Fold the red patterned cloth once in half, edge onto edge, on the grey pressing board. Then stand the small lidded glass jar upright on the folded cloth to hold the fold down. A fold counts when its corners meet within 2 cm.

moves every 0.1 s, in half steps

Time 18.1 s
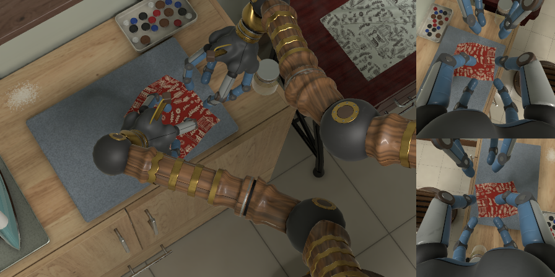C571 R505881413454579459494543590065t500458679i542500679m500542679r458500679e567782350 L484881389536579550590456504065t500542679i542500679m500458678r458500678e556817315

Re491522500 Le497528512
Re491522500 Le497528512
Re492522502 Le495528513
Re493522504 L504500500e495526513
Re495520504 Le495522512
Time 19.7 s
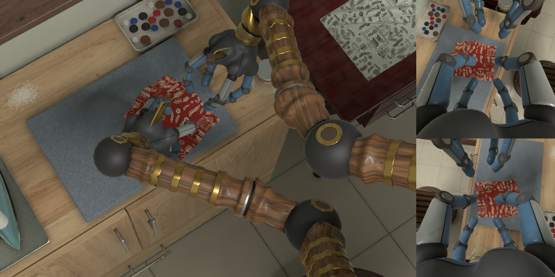C571 R505887413454579459494543590065t500458679i542500679m500542679r458500679e562795346 L484887389536579550590456504065t500542679i542500679m500458678r458500678e557833319

R504548498e507548514 L502548499e493542499
R502542499e506544513 L502542499e494540501
R502538499e505542511 L504538498e495538503
R504538498e505542511 L504538498e495538503
R504536498e505540511 L502536499e493536504
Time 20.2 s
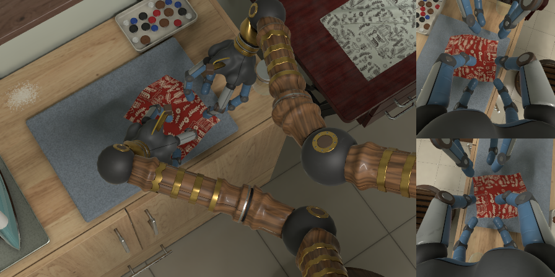C571 R505899413454579459494543590065t500458679i542500679m500542679r458500679e562807346 L484900389536579550590456504065t500542679i542500679m500458678r458500678e557845318

R502530499e503536510 L502530499e494534505
R502518499e499528507 L502518499e495528507
Le495512507
L504498498
hold
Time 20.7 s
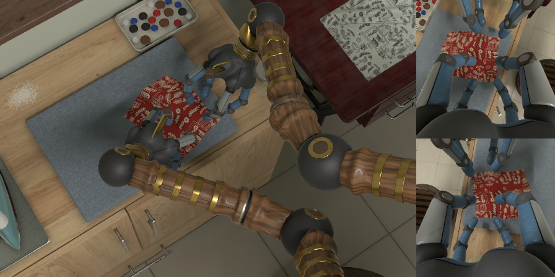C571 R505904413454579459494543590065t500458679i542500679m500542679r458500679e561812346 L484904389536579550590456504065t500542679i542500679m500458678r458500678e557851319

hold
hold
R494516496 L503516505
R486530494500498500500 L503532512
R486538494 L503538510
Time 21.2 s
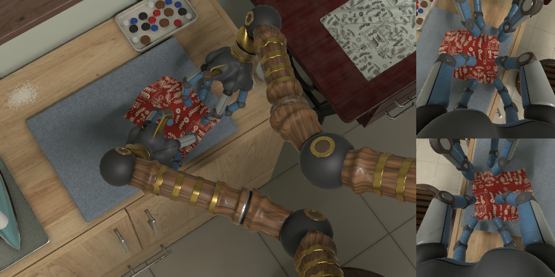C571 R503908412455579458493544590065t500458679i542500679m500542679r458500679e563814347 L484908391536579550590456504065t500542679i542500679m500458678r458500678e557851319

R489538496 L504538507
R495530498 L504530503
R502520499 L502520499
R503510496
L502500499
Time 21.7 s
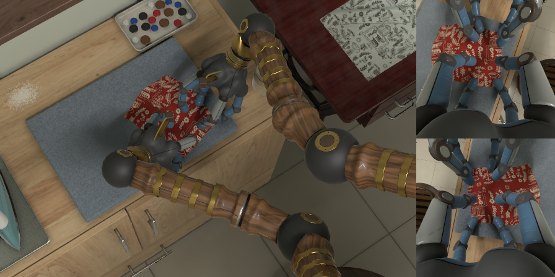C571 R502915412455579458493544590064t500458679i542500679m500542679r458500679e566817351 L484915392536579550590456504065t500542679i542500679m500458678r458500678e556853317

hold
hold
hold
R502498499
R501500502
hold
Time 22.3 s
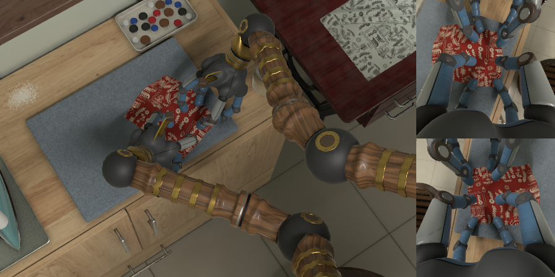C571 R501915412455579458493544590064t500458679i542500679m500541678r458499679e566817351 L484915392536579550590456504065t500542679i542500679m500458678r458500678e556852317

hold
hold
R502500499m500502501r499501501 L502500499
R502504499 L502504499
R502508499 L502508499
R501510497m499503501r498502501 L503510501
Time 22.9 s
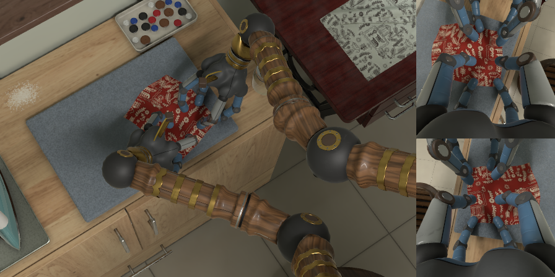C571 R502916412455579459493543590062t500458679i542500679m501540678r459498678e566817352 L484916392536579550590457504064t500542679i542500679m501459678r459501678e555853317

R502498499r498503501 L503498501m499499501r499499501
Rm498505502r497504501 Lm498498502r498498502
Rr497503501
Rm498504502r497503501
Rm498505502r497503501 Lm499498501
Rr497503501 Lm499497501r498498501
R501502497 Lr498498500
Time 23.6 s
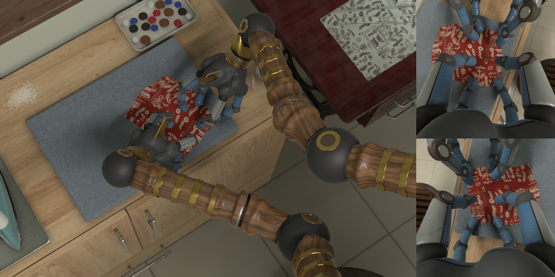C571 R501915412455579458493543590064t500458679i542500679m500541679r458500679e566817351 L484915392536579550590456504064t500542679i542500679m500459679r458501679e555853317

R502508495m499505501 L504508500
R505512496t500505500i496500500m500497500r504501500 L504512498t500496500i496500500m499504500r505499500
R505514497i495500500m499495500r504501500 L503514496t500495500i495500500m499504500r504499500
R504516498t500505500m498496500r504501500 L501514497502498499500t500495500i495500500m498504500r503499501
R502514499t500505500i495500500m497497501r503502501 L502512499t500495500i495500500m497503501r503498501
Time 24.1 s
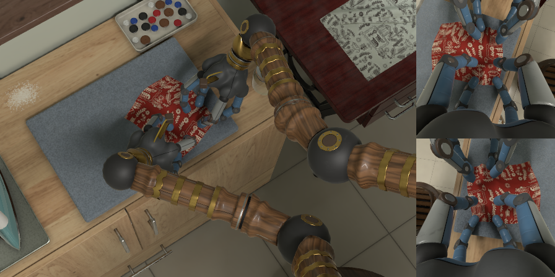C571 R502917412455579459493543590052t500463679i538500679m503535677r466497677e567818352 L484917391535579551590457505053t500537679i538500679m503465678r465503677e555853316

R504512498t500505500i495500500m497498501r502503501 L504512498t500495500i495500500m497503501r502497501
R505512497t500505500i495500500m497499502r502503502 L503512496t500495500i495500500r502497501
Rt500505500i495500500m496498502r502503502 Lt500495500i495500500m497502501r502497501
R504510498t500505500i495500500m496499502r501504502 L501510497t500495500i495500500m496502502
R504512498t500505500i495500500m496498501r502504501 L500510496t500495500i495500500m496502502r501496502
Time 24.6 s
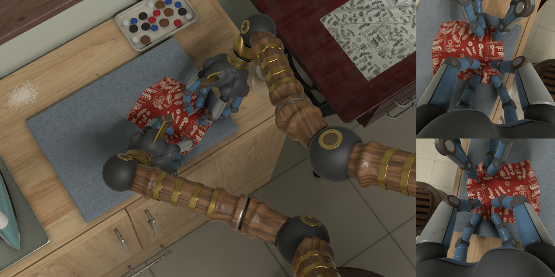C571 R502918413455579459493543590037t500471679i531500679m504528677r473496677e568819352 L483918391535579551590457505037t500529679i530500679m504473677r472504677e555853316

R505512497t500505500i495500500m496498501r502504501 L502510495t500495500i495500500m496502502r501496502
R505510497t500505500i495500500m495498502r502504502 L502510495t500495500i495500500m496502501r501496502
R505510497t500505500i495500500m495499502r501504502 L502510495t500495500i494500500m496503501r501496502
R504510498t500505500i495500500m495499502r501504502 L502510495t500495500i494500500m496503501r502496502
R504510498t500505500i495500500m495498502r502504502 L501510497t500495500i494500500r501496502
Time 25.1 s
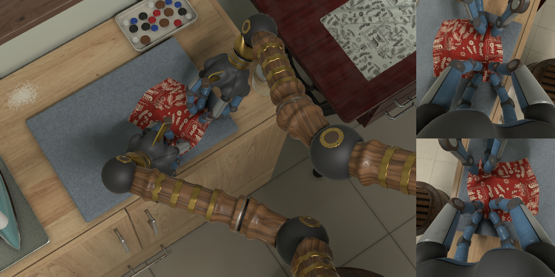C571 R503918414455579459493543590022t500479679i524500679m505520677r480496677e568819353 L483918390535578551590456505022t500522679i523500679m504480677r479504677e555854316

R505510497t500505500i494500500r501504502 L501510497t500495500i494500500m496502502r502496502
R505510497t500505500i494500500m495499502r502504502 L502510495t500495500i494500500m496502502r502496502
R505510497t500505500i494500500m495498502r502504502 L502510495t500495500i494500500m496502502r502496502
R506510499t500506500i494500500r502504502 L503510496t500495500i494500500m496502502r502496502
Rt500506500i494500500m495499502r502504502 L501510497t500495499i493500499m496502501r502496501
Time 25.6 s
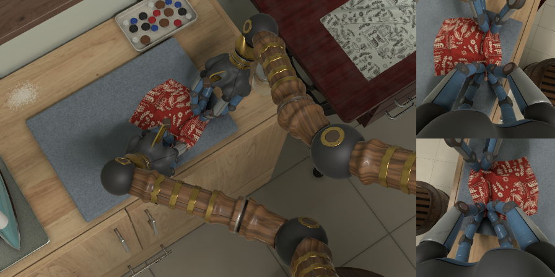C571 R504919414455579459493543590008t500486680i516500680m505513677r488496678e569820354 L482919389535578551590456505008t500515679i515500680m504487678r487504678e554854315

R504510500t500506499i493500499m495498501r502504501 L500510496t500494499i493500499m496503501r502496501
R504510500t500508499i493500499m496498502r503504501 Lt500494499i492499498m496503501r503496501
Rt500509498i492501498m496497501r504504500 Lt500493499i491499498m496503501
Rt500510498i491501499m496497501r504504501 Lt500492499i489499500m496504501r504496501
Rt500512497i489501499m496495500r505504500 Lt500490498i488499499m496506501r505496500
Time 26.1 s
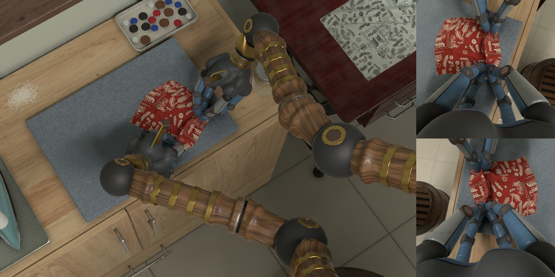C571 R504919414454579458493544590004t500487683i514499683m503510679r490496680e569820355 L482919389536578551590456504003t500513682i514501685m503491680r489504679e554854315

Ri488501498m497494501r507504502 Lt500488498i487499496m497507501r506496500
R504510498i488501496m497493501r508504500 L502510499m497508500r508496501
R501508497t500513495i487501495m497492499r509504498 L504508498m497502498r509496500
R502508495t500522490i475502488m496483489r517504489 L504504500t500487494i486498494m497507496r510496496
R502502495t500531484i465502480m496474480r527504481 L504502500t500478489i475497487m497520489r518496486
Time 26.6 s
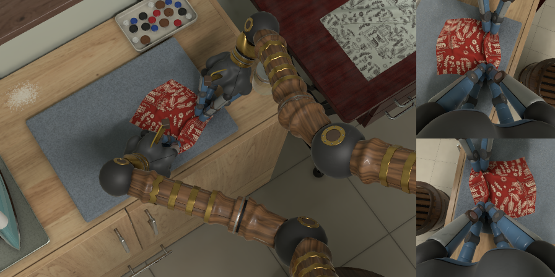C571 R504918414454579458493544590004t500486685i511499684m504510682r492496683e569819355 L482918389536578551590456504003t500513685i512502684m502490683r490503683e554854315

R502494495t500535482i460502476m496469476r533504477 L504496498t500471484i465498480m497532482r527497478
R503486496500500500500 L504488498t500469482i461498476m498536478r532497475
R503478496t500531483i464500478m498469478r532502479 L504478498r533498477
R503472496t500523488i473499485m498476485r525501486 L504472498t500473485i465499479m499533480r530498480
R503472496t500519491i479499490m498480489r519501490 L503472496t500471484i462499477m499535478r532498478
